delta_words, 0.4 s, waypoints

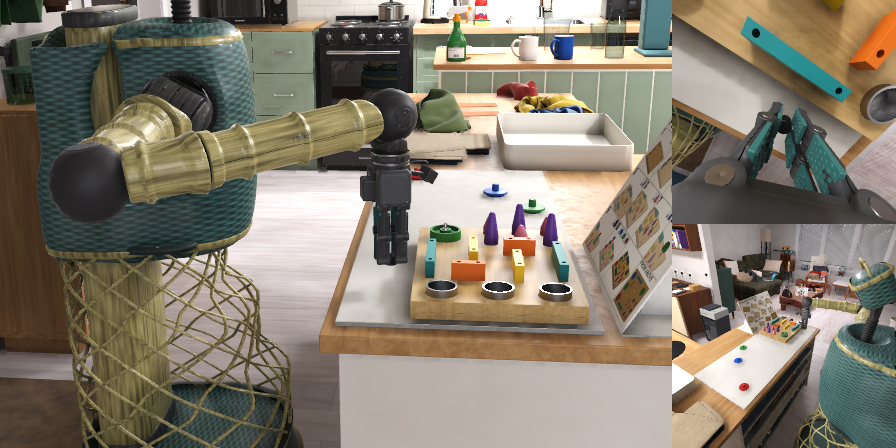R 83 486 1404, 0 100 0, 13 0 -99, 15. Base. Camera 562, -1 30 95, 100 2 0

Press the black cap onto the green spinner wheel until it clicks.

R right 38 up 35 away 61 tipaway 0 close 15 B500500500
